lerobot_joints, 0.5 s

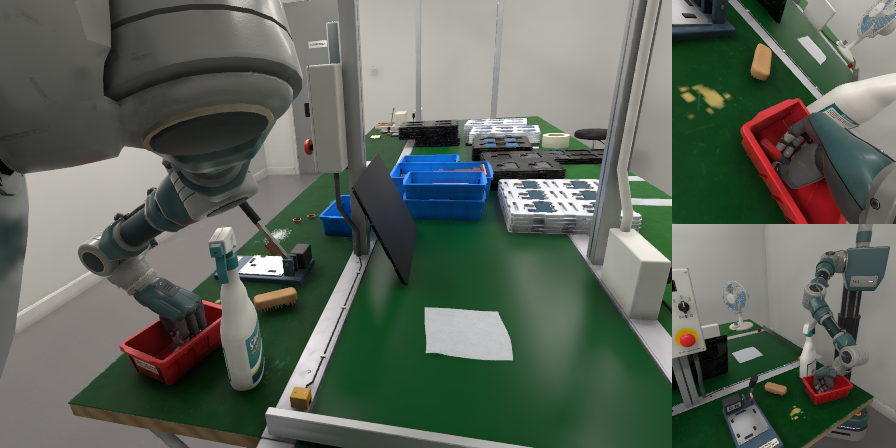R joints 66 14 -101 46 73 -95 162, 566 -167 19, 2 5 -100, -55 -83 -5, 15, tips 15 29 124, 21 60 126, 5 58 124, -12 55 122, -28 57 109. Torso joints 759. Camera -157 -122 485, 82 -45 -36, -51 -86 -7
{"j1.pos": 66.3, "j2.pos": 14.3, "j3.pos": -100.8, "j4.pos": 46.5, "j5.pos": 72.8, "j6.pos": -94.7, "j7.pos": 161.7, "grip.pos": 15, "thumb_x.pos": 15.4, "thumb_y.pos": 29.3, "thumb_z.pos": 124.4, "index_x.pos": 21.4, "index_y.pos": 60.1, "index_z.pos": 125.6, "middle_x.pos": 4.5, "middle_y.pos": 58.1, "middle_z.pos": 124.4, "ring_x.pos": -12.2, "ring_y.pos": 55.0, "ring_z.pos": 122.2, "little_x.pos": -27.7, "little_y.pos": 56.8, "little_z.pos": 109.4, "t1.pos": 759.0}

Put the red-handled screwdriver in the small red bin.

{"j1.pos": 66.3, "j2.pos": 14.3, "j3.pos": -100.7, "j4.pos": 46.4, "j5.pos": 72.8, "j6.pos": -94.7, "j7.pos": 161.7, "grip.pos": 26, "thumb_x.pos": 15.4, "thumb_y.pos": 27.3, "thumb_z.pos": 124.4, "index_x.pos": 20.4, "index_y.pos": 69.2, "index_z.pos": 125.5, "middle_x.pos": 4.5, "middle_y.pos": 66.1, "middle_z.pos": 125.4, "ring_x.pos": -12.2, "ring_y.pos": 66.7, "ring_z.pos": 121.8, "little_x.pos": -27.8, "little_y.pos": 69.1, "little_z.pos": 109.4, "t1.pos": 759.0}
